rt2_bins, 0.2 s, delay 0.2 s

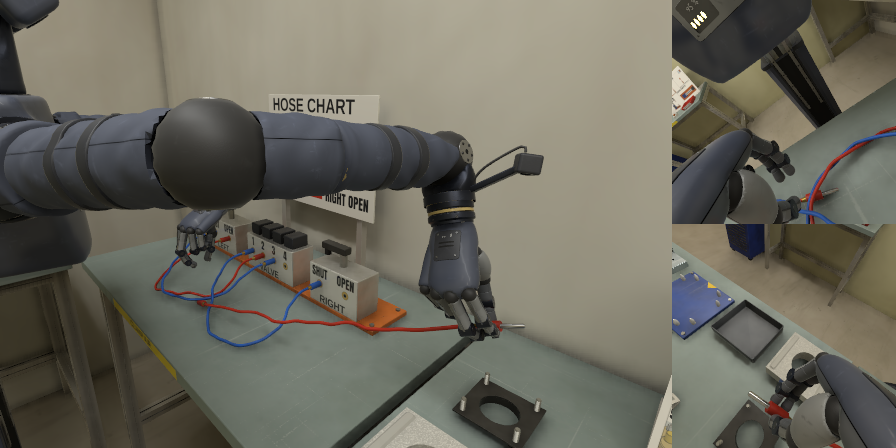R 538 -593 189, 45 -20 -87, -85 -41 -34, 8, tips 15 34 124, 24 57 125, 7 57 125, -10 43 56, -22 42 51. L 327 -18 121, 0 1 -100, 97 23 0, 22, tips 15 -28 124, 24 -65 126, 7 -66 126, -10 -40 66, -21 -39 60. Base. Camera 125 -841 465, 54 78 -31, 82 -57 1

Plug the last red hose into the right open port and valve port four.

0 128 128 129 129 127 128 255 128 128 128 128 128 128 128 128 128 128 128 128 128 128 128 128 128 128 128 128 128 196 128 128 128 128 128 128 128 128 128 128 128 128 128 128 128 128 128 128
